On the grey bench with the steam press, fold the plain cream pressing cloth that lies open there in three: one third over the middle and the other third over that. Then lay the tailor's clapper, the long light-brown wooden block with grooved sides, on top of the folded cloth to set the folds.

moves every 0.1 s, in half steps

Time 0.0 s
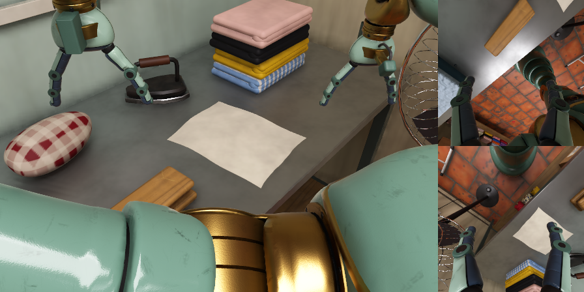C541 R548573358500600500400500498083t500451596i500549597e604558346 L466554331500600500600500502083t500550596i500451597e438530277

R502498497 L502498497
R501504498 L502504497
R503516499e501518503 L503516499e509502496
R503532499e500534504 L502530501e516510493
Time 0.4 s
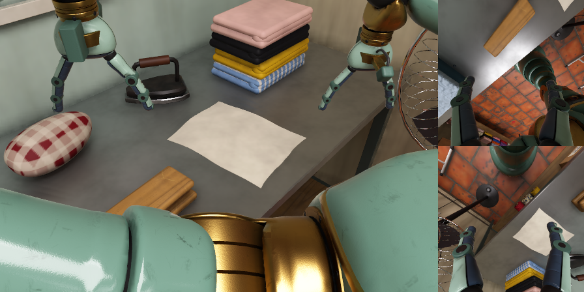C541 R548577359500600500400500498083t500450596i500549597e604559347 L466557331500600500600500502083t500550596i500451597e438530277

R503544499e500546507 L503542499e513524494
R501550498e501550505 L501550498e508532495
R502548497e503548506 L502548497e505534499
R504540498e501542505 L502540497e507532500
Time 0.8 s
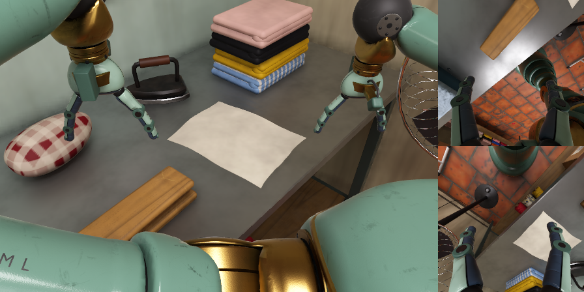C541 R548587359500600500400500498083t500450596i500549597e604570348 L466568331500600500600500502083t500550596i500451597e440537275

R503538499e500540507 L502538497e506532501
R501536498e500540507 L502536497e506532501
R502536497e500540507 L501536498e506532501
R502536497e500540507 L502536497e507530500
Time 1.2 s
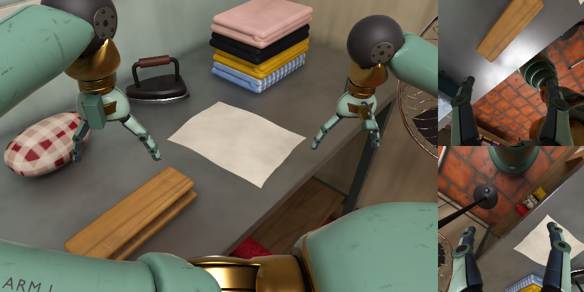C541 R548596359500600500400500498083t500450596i500549597e605579350 L466577332500600500600500502083t500550596i500451597e441545274

R502530497e500536507 L502530497e510528499
R500520496e498528508 L502520497e513522498
R502506497 L500506496e511508497
hold
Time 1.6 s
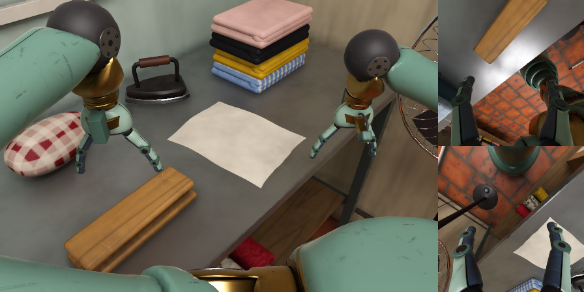C541 R549599358500600500400500498083t500450596i500549597e604584351 L466580331500600500600500502083t500550596i500451597e444549273

L502498497
hold
hold
R501500498 E500509
hold
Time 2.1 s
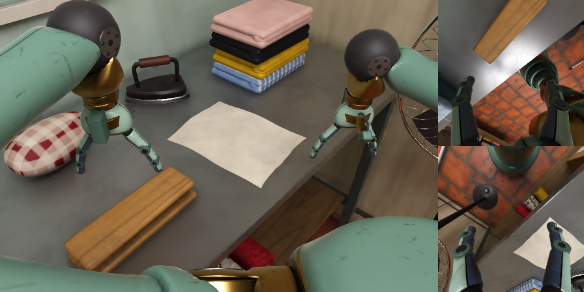C541 R549599358500600500400500498083t500450596i500549597e604584351 L466580331500600500600500502083t500550596i500451597e444549273

hold
hold
hold
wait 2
L498500499501500498500
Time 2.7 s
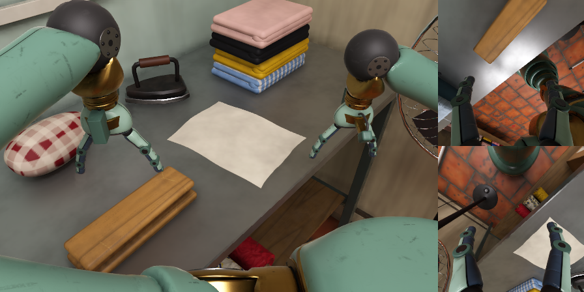C541 R548599358500600500400500498083t500450596i500549597e604584351 L466580331500600500600500502083t500550596i500451597e444549273

L491500504504498493500
L483502509507498488500
L475504515509498485500
L466508522512496479500e469546509
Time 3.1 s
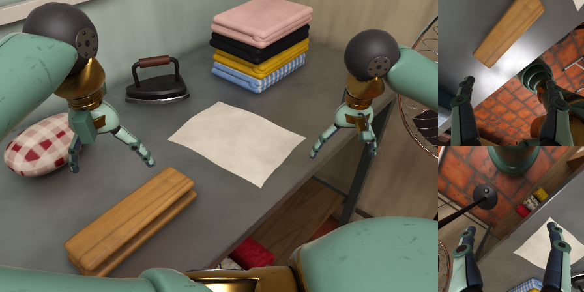C541 R548599358500600500400500498083t500450596i500549597e604584351 L462581334509600505600491503083t500550596i500451597e440554273

L460516528514494476500e464560514
L456526535515496471500e464570521
L456536544514498469500e466578531
L461546554512500468500e469584544
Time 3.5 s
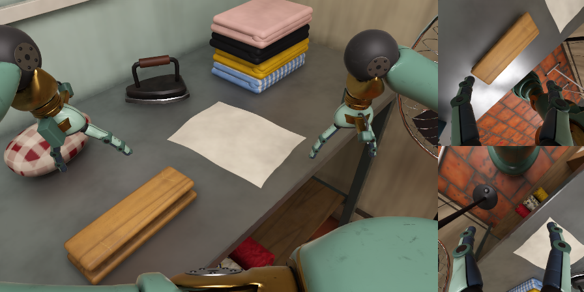C541 R548599358500600500400500498083t500450596i500549597e604584351 L453587342530594515595469504083t500550596i500451597e433569277

L471558564511502469500e476586556
L484570574507504472500e483588571
L502576583505510475500e494590585
L525580591503514479500e508580600
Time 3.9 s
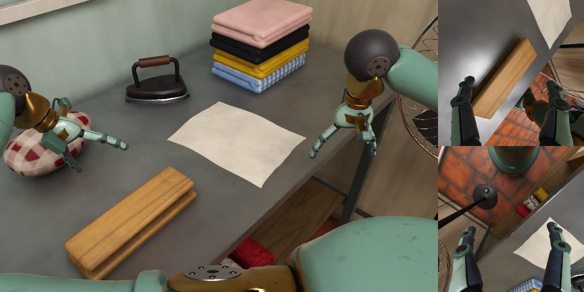C541 R548599358500600500400500498083t500450596i500549597e605584351 L449602359551584519586449498083t500550596i500451597e429588292

L547578597500518484500e524566609
L568570601500524493500e538552616
L586562598499528502500e553534619
L599552591499530509500e565516615
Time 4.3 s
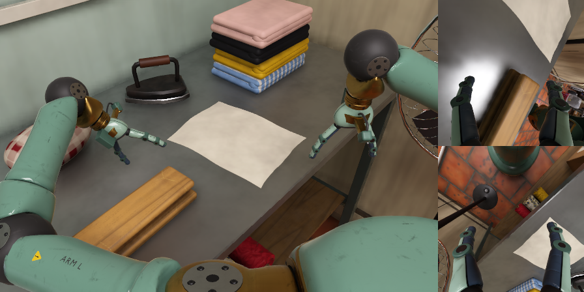C541 R548600359500600500400500498083t500450596i500549597e605584351 L463618381559580508580443484083t500550596i500451597e437599316

L605538581501530517500e573500608
L606526572503530523500e581488599
L600514564505530526500e586476590
L591502554509530531500e587466577
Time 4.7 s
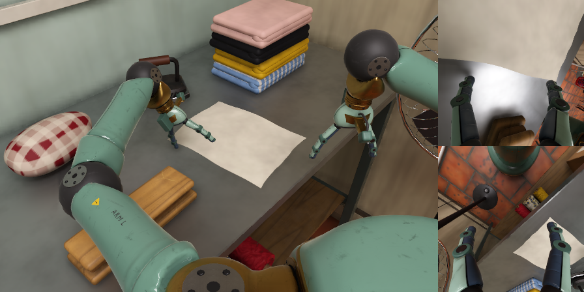C541 R549600358500600500400500498083t500450596i500549597e604584351 L486625398546589497582456464083t500550596i500451597e454597338

L582492546512526535500e586462563
L571486537512522535500e583460552
L559480530511520532500e576460536
L546476525513516529500
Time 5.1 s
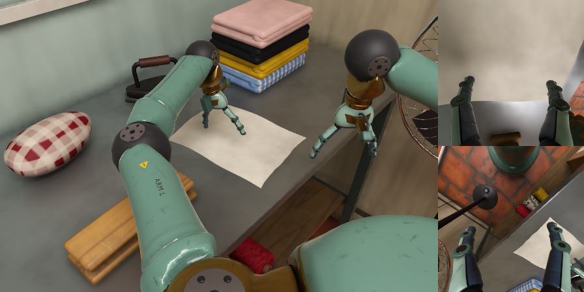C541 R549599358500600500400500498083t500450596i500549597e604584351 L501623407521598498582482446083t500550596i500451597e471588348

L535476519511514525500
L527480514509510519500
L518484508508506514500
L510490503505504508500
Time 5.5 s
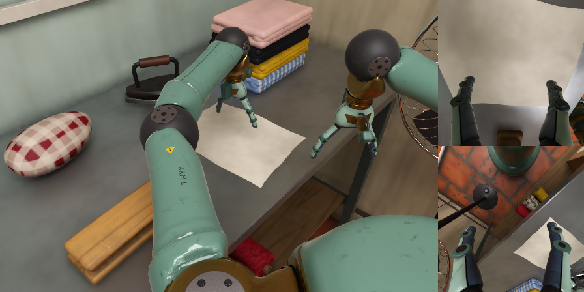C541 R549600358500600500400500498083t500450596i500549597e604584351 L507618411506600505579499439083t500550596i500451597e480583351

hold
hold
L500498496
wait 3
L500498493
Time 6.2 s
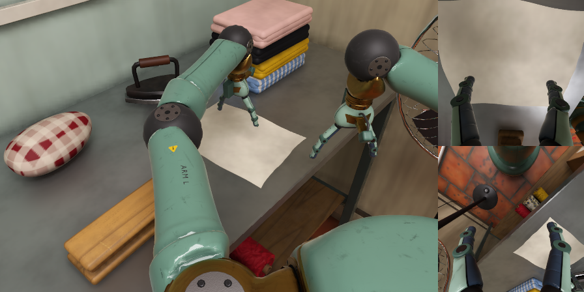C541 R549600358500600500400500498083t500450596i500549597e604584351 L508618412505600505579500438083t500550596i500451597e481583351

hold
hold
L500498496
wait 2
L497524498t500495500i500505500
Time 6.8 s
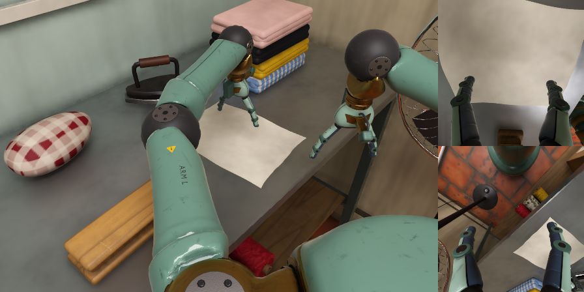C541 R549599358500600500400500498083t500450596i500549597e604584351 L508618411505600506579500438083t500549596i500451597e480583351

L496548500501500503500e503520502
L496550500t500495500i500505500e505520503
L498538499t500493502i500512503e506518501
L499522497t500499500i500501500
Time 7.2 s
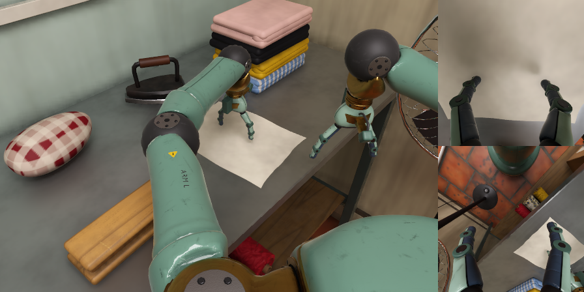C541 R549599358500600500400500498083t500450596i500549597e604584351 L507629412504600506579501438070t500542598i500460598e480587351

Lt500492501i500514501
Lt500502499i500496499
L500498496t500503499i500495498
Li500492498
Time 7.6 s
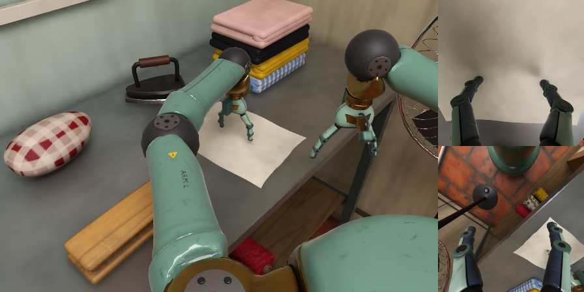C541 R549600358500600500400500498083t500450596i500549597e604584351 L507629412504600506579501438072t500542597i500459598e480588351

hold
L500502496
L500508496
L499510497
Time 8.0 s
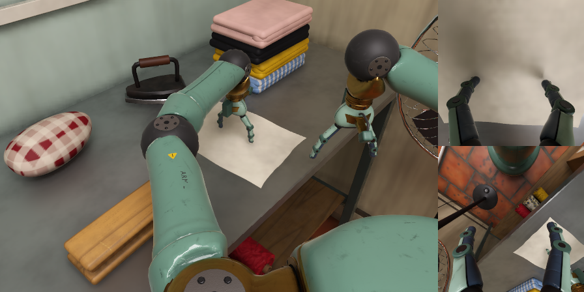C541 R549600358500600500400500498083t500450596i500549597e604584351 L507630412504600506579501438075t500544596i500457597e479588351

L499508497
L502508497
L502508497
L500508496
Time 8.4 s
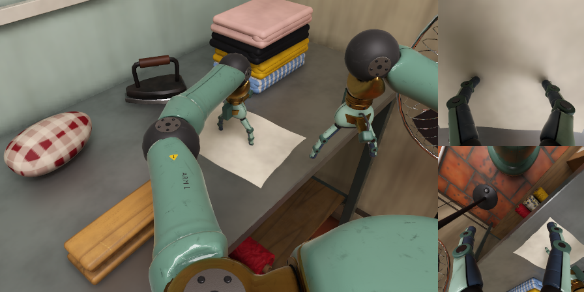C541 R549599358500600500400500498083t500450596i500549597e604584351 L507632412504600506579501438076t500544596i500457597e480589351

L500510496
L499498497
hold
hold
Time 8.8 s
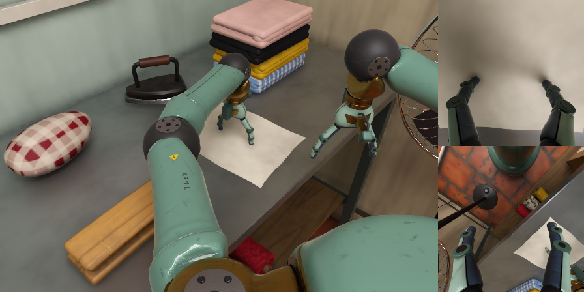C541 R549600359500600500400500498083t500450596i500549597e604584351 L507632412504600505579500438076t500544596i500457596e480589351

L500498496
hold
hold
R491500495500492500500t500506500i500491500 L500500496500516500500
R482502492500486500500t500512500i500488500e489490503 L499502495498532499500
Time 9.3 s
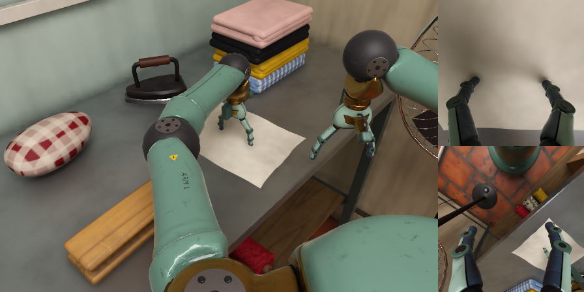C541 R547600358500600500400500494079t500454597i500544597e604584351 L507632412504600505573500432076t500544596i500457596e480589351

R480502491500484500500t500511500i500489500e489488503 L500502493497538501500
R480502491500484500500t500509499i500490499e486490504 L501502491499540502500
R479502492500484500500t500507500i500489500e486490504 L501502491499540502500i500501501
R479502492500482500500t500505500i500489500e486492504 L501502491500540500500
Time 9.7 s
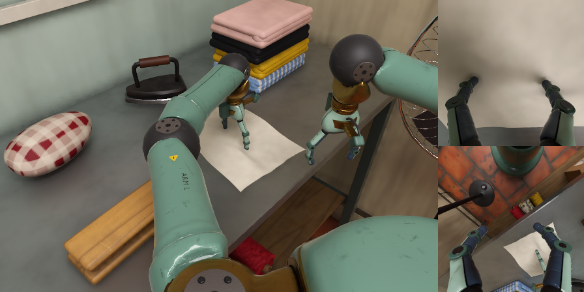C541 R543600357500600500402500481053t500466597i500531597e601581352 L507632411505600502550500413077t500544596i500455596e480590351

R479502492500482500500t500505500i500489500e486494504 L502502489500540500500
R479502492500484500500t500506500i500495500e482490503 L503502488499540502500i500502501
R480502491502484501500t500507500i500495500e487490502 L504502486499540502500
R480502491502484501500t500508500e487490502 L505502484499540502500i500503501
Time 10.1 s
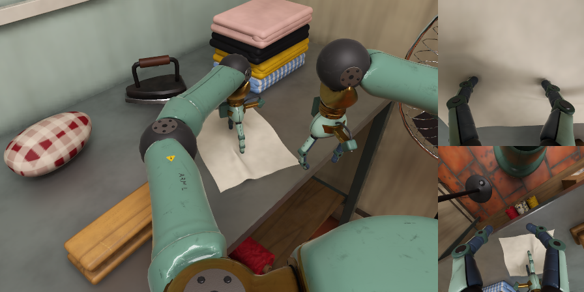C541 R538601355500600500405500469038t500474597i500523597e598579352 L507632409504600501522500403077t500543596i500455597e479590351

R479502492500484500500t500501500i500491499e485492502 L505502484501540503500
R479502492500482500500t500512497i500479493e485492502 L505502484501540503500i500504501
R478502490500482500500t500502500i500501500e485490502 L506502482500540500500
R480504491500484500500e484486500 L505502480500540500500
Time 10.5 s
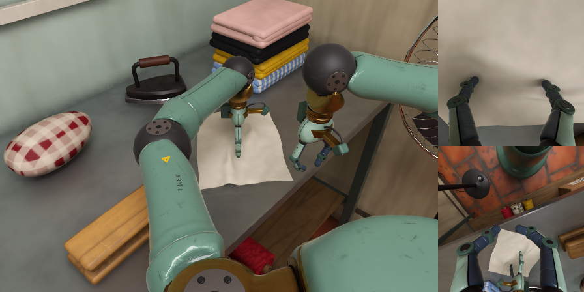C541 R533602354500600500410500456021t500481596i500513595e594576353 L508632406503600500492500400077t500543596i500456597e477590350

R479502492500484500500e486490501 L507502481499540502500
R480502491500484500500e483494501 L508502479499540502500
R480502491500484500500e486492501 L508502479502540501500i500504501
R480502491500482500500e484490500 L507502476502540501500
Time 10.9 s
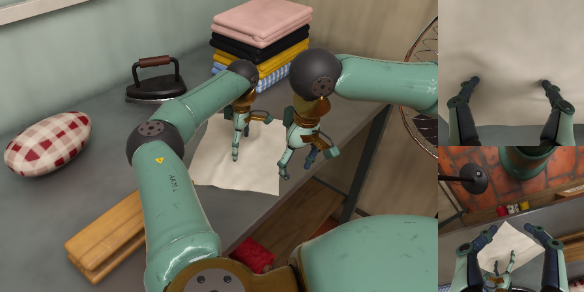C541 R529603352500600500416500445032t500478597i500521597e590573353 L510632402502600500463500407075t500543596i500457597e474589349

R479502492500482500500e484490500 L507502476499540502500
R481502493500484500500e484492500 L508502475499540502500
R481502493502484501500e481496500 L511502474502540501500
R480504491500484500500 L509502473502540501500
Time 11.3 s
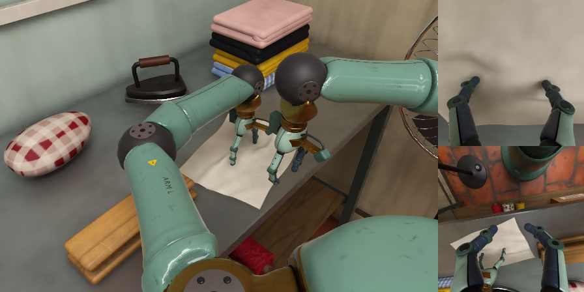C541 R524604351500600500424500435032t500478597i500521597e586571353 L512632397501600500437500422075t500544596i500457597e471590348

R480502491500484500500 L509502473501538503500
R482502492500484500500 L510502476499536502500t500500501
R490500494 L506502482500524500500
hold
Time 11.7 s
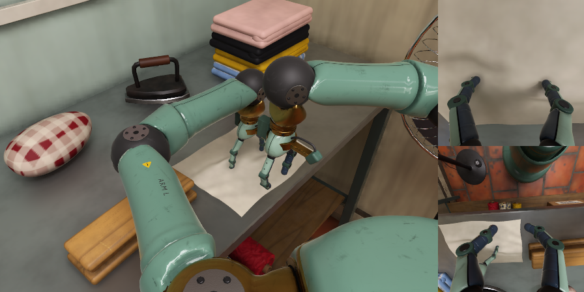C541 R521604350500600500430500429032t500478597i500521597e582572353 L513632393500600500422500437075t500544597i500458597e469590347

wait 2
Li500501500
Lt500500499
hold
R502498497
hold
Li500501501
hold
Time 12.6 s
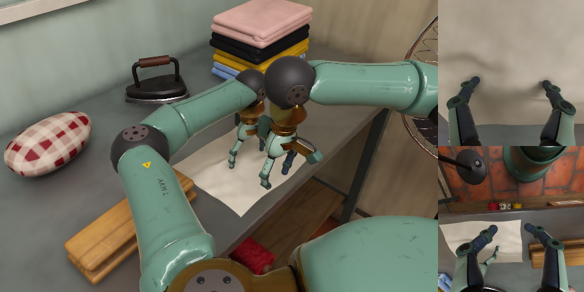C541 R521604350500600500430500429032t500478597i500521597e582572353 L513632393501600500422500437076t500544596i500457597e469590347

R500500500 L501498498t500494500i500507500
R495510504 L499480497t500487500i500512500
R490522508500498500500 L491460495
R483530513 L467464492500496500500t500492500i500511500
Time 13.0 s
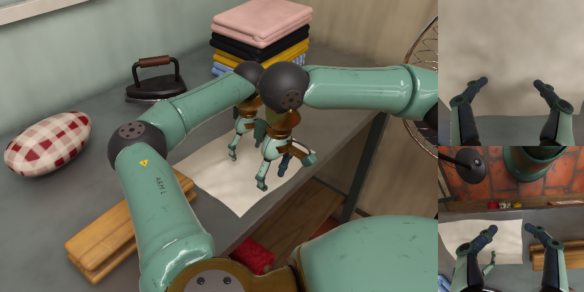C541 R519608351500600500430500428032t500478597i500521597e581573353 L511627393500600500422500437053t500532596i500468597e468588347

R478536517 L443480490499492502500t500496500i500512500
R476536521502498501500 L433490488499490502500t500496500i500507500e459492476
R476536521 L431492487500490500500t500495500i500505500e456492472
R476536521 L431494487502490501500t500494500i500503500
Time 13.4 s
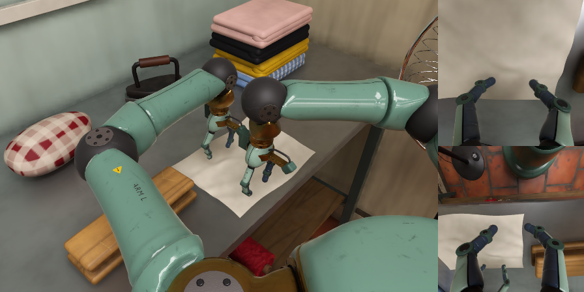C541 R513616356500600500431500428032t500478597i500521597e577578354 L496625391500600500427500431039t500527596i500477597e459586341

R476536521499498502500 L431494487502492501500t500499500i500509498
R476536521 L431494487500492500500t500485497i500527490
R478532517502498501500 L437496488499492502500t500495500i500506499
R488520512 L463496492499494502500t500499501i500492502
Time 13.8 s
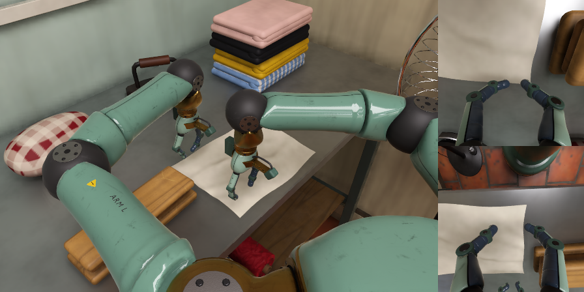C541 R508623361500600500432500427032t500478597i500521597e572583354 L482624389500600500431500428012t500517595i500493592e450587335

L489496496
hold
Lt500501500
hold
hold
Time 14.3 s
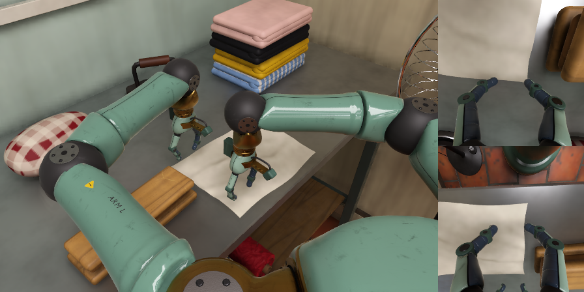C541 R508624361499600500432500427032t500478597i500521597e571583354 L481624388499600500432499427031t500521597i500479597e449586334

L504498500
hold
hold
hold
R499514497 L500514496
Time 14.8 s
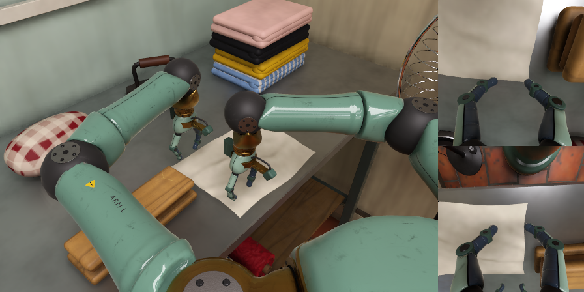C541 R508624361499600500432500427032t500478597i500521597e571583354 L481624389499600500432499427032t500521597i500479597e450586334

R499528497498502499500 L497528494501502498500
R498532499 L495532492
R498528499 L497526494
R501520498 L499518495
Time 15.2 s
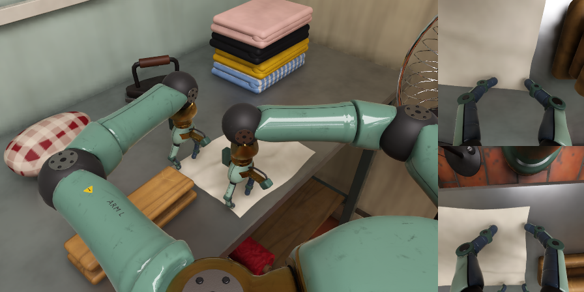C541 R507630361500600500431500427032t500478597i500521597e570587354 L480631388500600500431500427032t500521597i500479597e448589333

R504512498e500502500 L502510497
hold
hold
L501502498
hold
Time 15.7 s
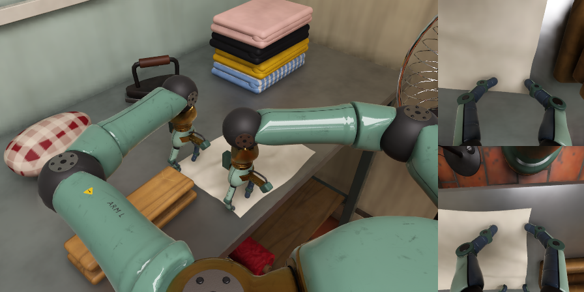C541 R507632361500600500431500427032t500478596i500521597e570587354 L480632388500600500431500427032t500521596i500479596e448590333

R501502498t500505500i500495500 Lt500495500i500505500
hold
Rt500505500 Lt500495500
Rt500505500i500495500 Lt500495500i500505500
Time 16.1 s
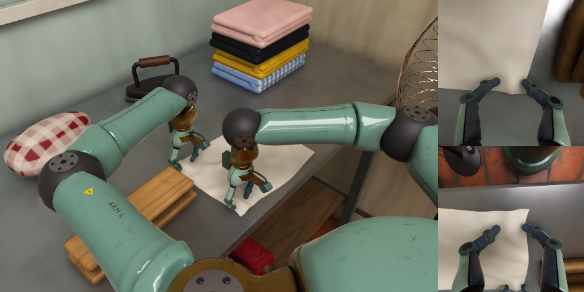C541 R507632361500600500431500427025t500482596i500518597e570587354 L480632388500600500431500427025t500518596i500482596e448590333

Rt500505500 Lt500495500
Rt500505500i500496500 Lt500495500i500504500
Rt500505500i500496500 Lt500495500i500504500
Rt500505500i500496500 Lt500495500i500504500
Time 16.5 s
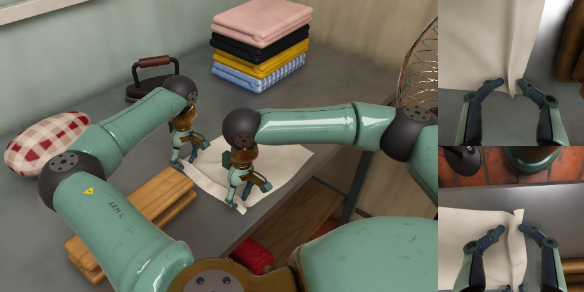C541 R507632361500600500431500427014t500488596i500513596e570587354 L480632388500600500431500427014t500512596i500487596e448590333

Rt500505500i500496500 Lt500496500i500504500
Rt500504500i500496500 Lt500496500i500504500
Rt500504500i500496500 Lt500496500i500504500
Rt500504500i500496500 Lt500496501i500504501
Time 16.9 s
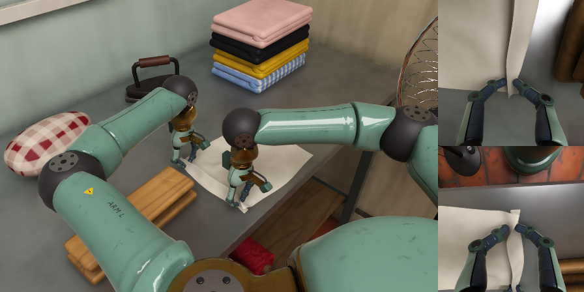C541 R507632361500600500431500427005t500493596i500509596e570587354 L480632388500600500431500427004t500507596i500491596e448590333

Rt500504501i500502501 Lt500496501i500498501
Rt500504500 Lt500496500
Rt500505500i500502500 Lt500494500
Rt500505500 L503504499t500494500
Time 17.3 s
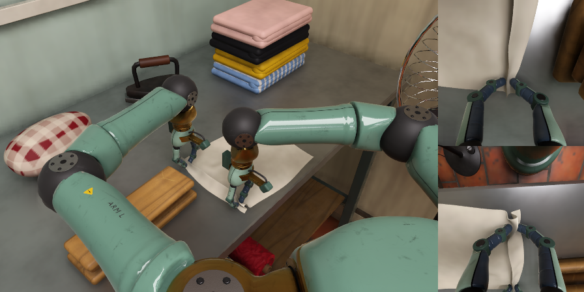C541 R507632361500600500431500427002t500497597i500511597e570587354 L480632388500600500431500427003t500503597i500488597e448590333

Rt500505500 Lt500499499i500503499
Rt500502499i500497499 Lt500494496i500513495
Rt500506496i500488496 Lt500489493i500520491
Rt500510493i500481491 Lt500487492i500522489
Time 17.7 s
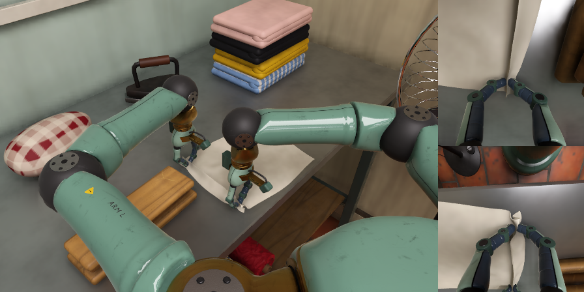C541 R507632361500600500431500427000t500500596i500510596e570587354 L480632388500600500431500427000t500501596i500490596e448590333

Rt500512492i500479490
hold
hold
R502482497 L500482496
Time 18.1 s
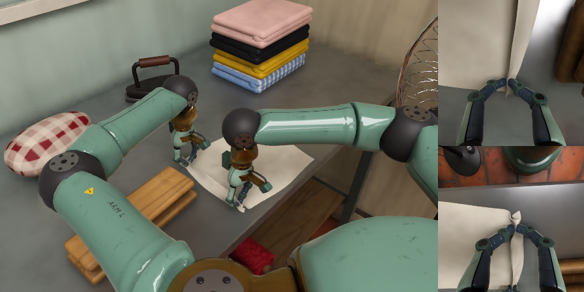C541 R507632361500600500431500427000t500500596i500509596e570587354 L480632388500600500431500427000t500501596i500491596e448590333

R502462497 L500464496
R497452494 L497454494
R494454490 L494454490
R489460487 L492458486e495476492
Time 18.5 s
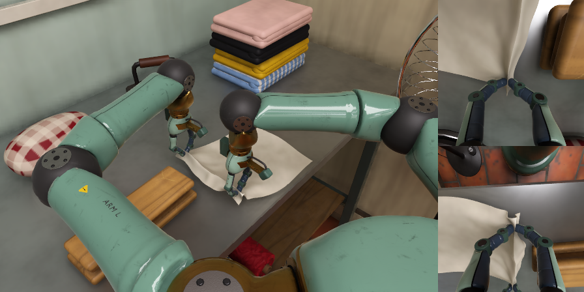C541 R506623360500600500431500427000t500499596i500508596e569583354 L479623387500600500431500427000t500501596i500491596e448587332

R489466487 L489464487e493480489
R494478490 L493478489
L500492496
hold
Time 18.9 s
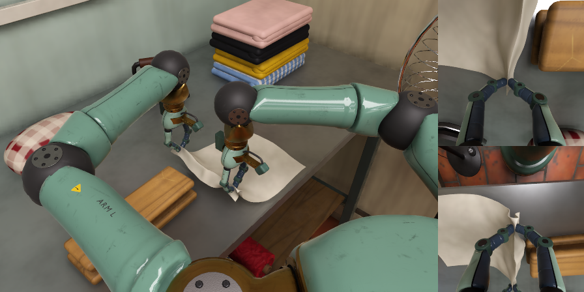C541 R505619359500600500431500427000t500500596i500508596e567580353 L477619385500600500431500427000t500501596i500491596e446584330

hold
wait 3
R520506514 L520506514
R537514531 L537514531
R543520537 L541518536
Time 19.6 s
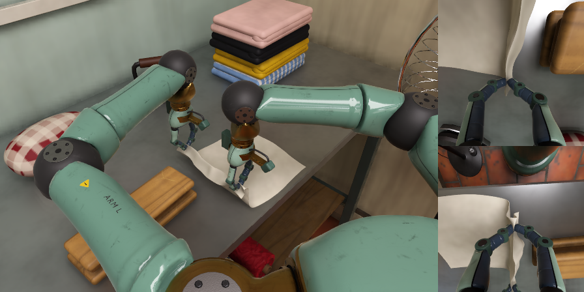C541 R507620361500600500431500427000t500500596i500508596e571581354 L480620388500600500431500427000t500501596i500491596e450585334

R539522532 L537520531
R531524526 L531524526
R526526522 L528526523
R522526518 L520526517
